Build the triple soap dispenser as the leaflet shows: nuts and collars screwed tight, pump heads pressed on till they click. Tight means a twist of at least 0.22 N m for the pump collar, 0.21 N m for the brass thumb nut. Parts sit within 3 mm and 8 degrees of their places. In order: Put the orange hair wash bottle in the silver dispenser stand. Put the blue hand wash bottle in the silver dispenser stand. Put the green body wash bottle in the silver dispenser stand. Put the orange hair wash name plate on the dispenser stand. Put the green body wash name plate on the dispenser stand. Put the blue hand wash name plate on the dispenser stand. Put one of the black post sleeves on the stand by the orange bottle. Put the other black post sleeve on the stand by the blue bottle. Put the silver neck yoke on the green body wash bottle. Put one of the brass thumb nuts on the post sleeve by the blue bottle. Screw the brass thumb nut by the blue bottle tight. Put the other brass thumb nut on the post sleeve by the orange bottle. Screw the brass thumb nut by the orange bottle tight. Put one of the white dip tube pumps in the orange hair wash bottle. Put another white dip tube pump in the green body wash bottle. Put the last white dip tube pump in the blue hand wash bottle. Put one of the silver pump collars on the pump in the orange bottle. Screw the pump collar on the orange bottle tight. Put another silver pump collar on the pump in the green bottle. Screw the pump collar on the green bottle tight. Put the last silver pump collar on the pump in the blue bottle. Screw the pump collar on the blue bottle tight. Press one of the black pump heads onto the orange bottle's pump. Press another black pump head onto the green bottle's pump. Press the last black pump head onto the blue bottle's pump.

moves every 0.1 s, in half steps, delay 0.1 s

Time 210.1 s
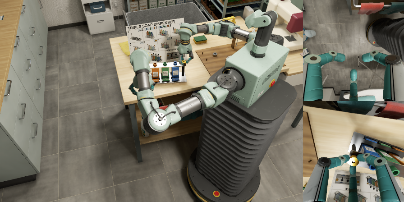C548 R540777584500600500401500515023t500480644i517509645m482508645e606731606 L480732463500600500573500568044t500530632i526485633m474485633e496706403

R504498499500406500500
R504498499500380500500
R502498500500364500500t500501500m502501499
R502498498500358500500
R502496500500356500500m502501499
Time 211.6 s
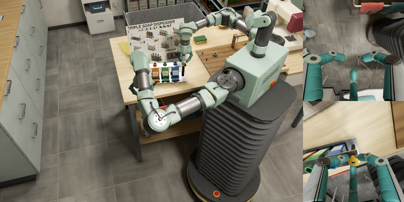C548 R540777584500600500581500442026t500480644i519510645m482509645e606712609 L480732463500600500573500568044t500530632i526485633m474485633e496706403

R504498499500354500500t500501500
R504498499500354500500
R502496502500354500500
R502496502500352500500
R502498502500352500500
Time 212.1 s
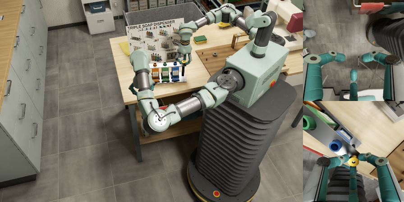C548 R540777584500600500593500536026t500480644i519510645m482509645e606705608 L480732463500600500573500568044t500530632i526485633m474485633e496706403

R502498500500352500500
R502498500500354500500
R502496500500354500500
R502496500500354500500
R502496500500352500500
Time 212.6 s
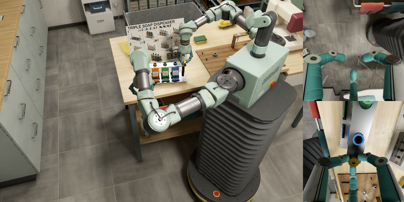C548 R540777584500600500520500598026t500480644i519510645m481509645e605700607 L480732463500600500573500568044t500530632i526485633m474485633e496706403

R504496499500356500500t500499500m502500500e496492497
R502498500500368500500t500499500
R504498499500388500500m503500499
R504498499500424500500t500501500
R504498499500458500500
